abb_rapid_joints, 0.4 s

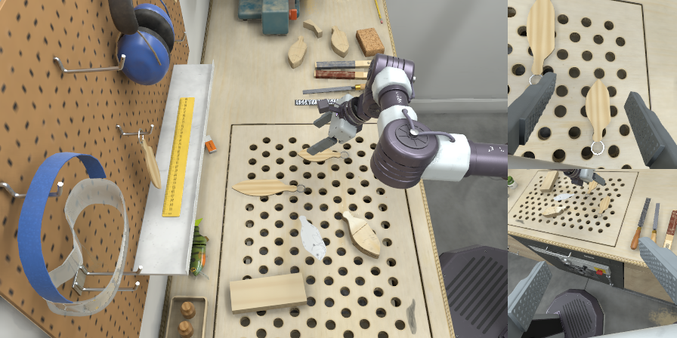R joints 106 54 -55 124 -66 29 -68, 425 -83 373, 21 76 -61, 96 -27 -2, 104. L joints 107 53 -105 110 -81 -29 -1, 589 380 119, 53 29 -79, 54 -84 5, 80. Torso joints 710. Camera 61 1012 1086, 47 -37 -80, -68 -73 -5
T_ROB_R: MoveAbsJ [106.4,54.3,-55.2,124.2,-66.1,29.3,-67.6], vmax, fine, tool0;
T_ROB_R: g_MoveTo 104.0;
T_ROB_L: MoveAbsJ [106.8,53.1,-105.5,109.7,-80.9,-28.7,-1.4], vmax, fine, tool0;
T_ROB_L: g_MoveTo 80.0;
Set_torso [710.0];

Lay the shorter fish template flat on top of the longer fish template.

T_ROB_R: MoveAbsJ [106.3,54.3,-55.1,124.5,-66.0,29.3,-67.4], vmax, fine, tool0;
T_ROB_L: MoveAbsJ [106.5,40.0,-119.6,92.4,-71.7,-16.5,3.7], vmax, fine, tool0;
Set_torso [710.8];
